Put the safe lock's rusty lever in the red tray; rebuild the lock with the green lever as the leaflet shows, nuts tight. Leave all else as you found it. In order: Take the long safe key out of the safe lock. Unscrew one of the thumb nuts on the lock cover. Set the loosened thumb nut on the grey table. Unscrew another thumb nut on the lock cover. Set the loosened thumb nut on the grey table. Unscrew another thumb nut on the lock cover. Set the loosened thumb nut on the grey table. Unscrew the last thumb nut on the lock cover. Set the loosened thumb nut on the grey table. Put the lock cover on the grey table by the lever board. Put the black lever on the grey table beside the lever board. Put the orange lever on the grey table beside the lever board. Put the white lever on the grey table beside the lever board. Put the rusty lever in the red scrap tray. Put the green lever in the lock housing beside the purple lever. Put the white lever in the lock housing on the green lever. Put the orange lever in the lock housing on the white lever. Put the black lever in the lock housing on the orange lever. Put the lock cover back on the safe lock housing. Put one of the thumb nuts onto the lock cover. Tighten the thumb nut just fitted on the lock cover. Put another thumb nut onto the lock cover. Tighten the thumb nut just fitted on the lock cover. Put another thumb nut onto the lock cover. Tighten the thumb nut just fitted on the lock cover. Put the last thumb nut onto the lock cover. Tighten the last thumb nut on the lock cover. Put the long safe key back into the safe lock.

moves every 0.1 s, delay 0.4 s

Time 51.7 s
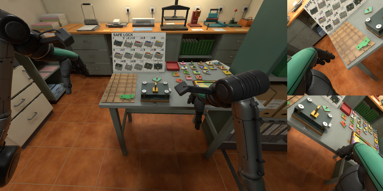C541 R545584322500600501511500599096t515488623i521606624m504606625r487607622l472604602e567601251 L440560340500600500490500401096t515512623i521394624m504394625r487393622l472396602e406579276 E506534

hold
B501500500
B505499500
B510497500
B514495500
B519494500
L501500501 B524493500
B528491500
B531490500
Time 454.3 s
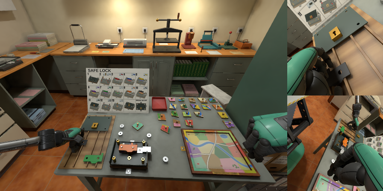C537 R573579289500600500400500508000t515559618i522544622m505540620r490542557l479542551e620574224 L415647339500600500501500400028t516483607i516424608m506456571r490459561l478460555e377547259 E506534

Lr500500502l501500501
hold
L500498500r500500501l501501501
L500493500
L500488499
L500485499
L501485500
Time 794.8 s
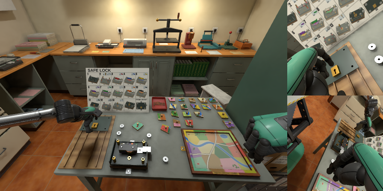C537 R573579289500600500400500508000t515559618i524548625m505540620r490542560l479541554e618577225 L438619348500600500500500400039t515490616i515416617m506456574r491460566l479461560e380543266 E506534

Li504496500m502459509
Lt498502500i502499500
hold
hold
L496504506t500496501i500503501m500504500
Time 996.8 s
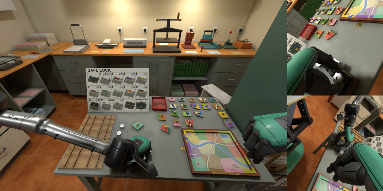C537 R573579289500600500400500508000t516563616i525550626m505540620r490541564l478540557e618577225 L499630313499600501436500423017t515470624i524439625m506438625r489457556l478458551e406544296 E506534

L500499501500518499500e513479506
L500500500500513499500e516478507
L501500500500512500500e521475509
L501499500499512501500e526472508
L500500499499512501500e527475507
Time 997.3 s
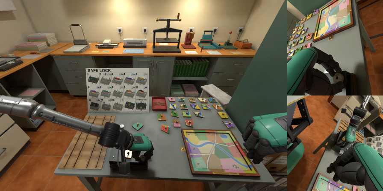C537 R573579289500600500400500508000t516563616i525550626m505540620r490541564l478540557e618577225 L499630313500600500405500468016t515470624i524439626m506438625r489457556l478458551e408532297 E506534

Re501500500 L500500502501510500500e515488504
L500500502501509500500e495506499
L501499500500510500500e486518498
Re499502502 L501499500500511500500e482524496
L500499501500510500500t499484495m500505498
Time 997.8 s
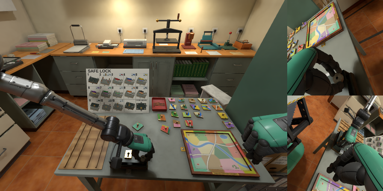C537 R573580289500600500400500508000t516563616i525550626m505540620r490541564l478540557e618577225 L499630314500600500401500488016t515470624i524439625m506438625r489457556l478458551e418521300 E506534

L500500500500510500500
L500499500500510500500
L500499501500511500500
L500500501500521500500
L501500501500531500500e505525503
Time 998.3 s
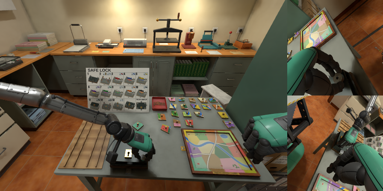C537 R573579289500600500400500508000t516563616i525550626m505540620r490541564l478540557e618577225 L499629314500600501400499506016t515470624i524439626m506438625r489457556l478458551e411531298 E506534

L501500501500536500500e514520507
L501500501500538500500e521515509
L501500501499538500500e525512510
L501500501500537500500e529509511
L501500500500537501500e531507511
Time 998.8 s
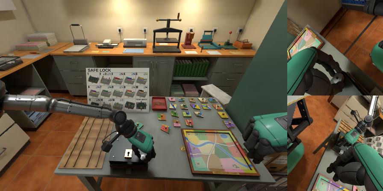C537 R573579289500600500400500508000t516563616i525550626m505540620r490541564l478540557e618577226 L499629314500600501412499547016t515470624i524439626m506438625r489457556l478458551e412541299 E506534

L501499500500538501500e533504510
L501500500500538501500e533503509
L501500500500538501500e533502507
L501500500500538501500e532501505
L501499500501537501500e531499504
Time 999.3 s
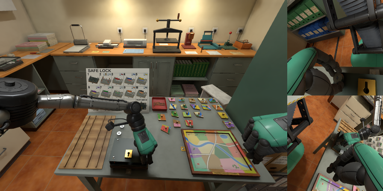C537 R573579289500600500400500508000t516563616i525550626m505540620r490541564l478540557e618577225 L499630314501600501461500592016t515470624i524439626m506438625r489457556l478458551e426546304 E506534

L501500500501537501500e529498502
L501500500500538501500e527497501
L501499499500538501500e525496501
L501500499501536501500e521495500
L501499499501530501500
